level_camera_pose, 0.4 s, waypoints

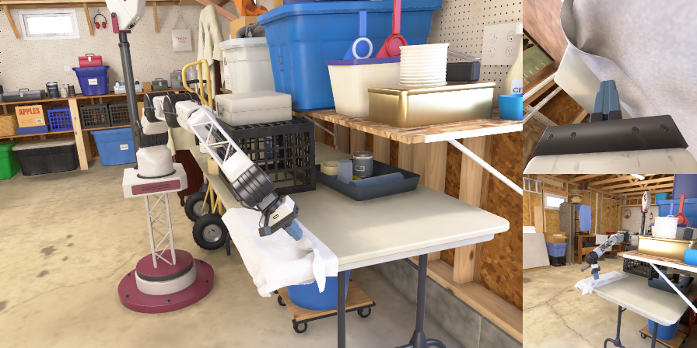R 74 484 1082, 62 79 -2, -76 60 23, 0. Camera 1270, -2 27 96, 100 6 0
R519621521562579498424560523000

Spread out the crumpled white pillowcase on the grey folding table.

R510610529556583499423553536015
